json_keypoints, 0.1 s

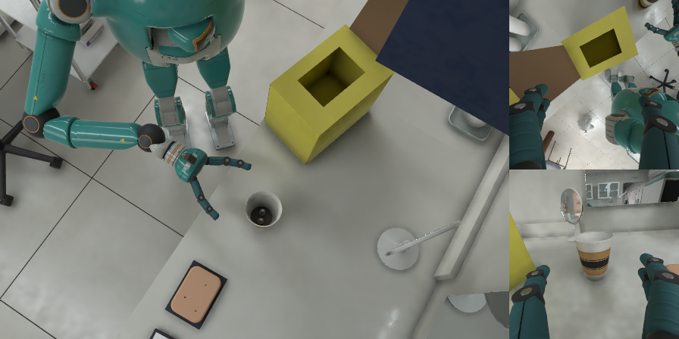R 538 35 89, 70 70 -13, 71 -71 0, 126, tips 0 -75 146, 12 74 147, -12 74 147. L 275 343 485, 0 0 -100, 0 -100 0, 126, tips 0 75 145, 12 -74 147, -12 -74 147. Camera 833 -18 1277, -27 10 -96, 22 97 4
{"right": {"points": [454.4, -49.6, 105.1, 486.5, 86.3, 89.3, 590.0, -16.8, 89.1], "thumb": [0.0, -75.0, 145.5], "index": [11.5, 73.8, 146.7], "middle": [-11.5, 73.7, 146.7]}, "left": {"points": [274.1, 342.9, 605.0, 274.6, 270.3, 484.7, 274.5, 416.4, 485.2], "thumb": [0.0, 75.1, 145.4], "index": [11.5, -74.1, 146.5], "middle": [-11.5, -74.1, 146.5]}}

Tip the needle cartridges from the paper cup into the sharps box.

{"right": {"points": [477.0, -27.3, 92.3, 509.5, 108.7, 78.4, 612.9, 5.5, 78.4], "thumb": [0.0, -74.9, 145.6], "index": [11.5, 73.6, 146.8], "middle": [-11.5, 73.6, 146.8]}, "left": {"points": [274.0, 343.0, 605.0, 274.3, 270.3, 484.8, 274.3, 416.4, 485.2]}}
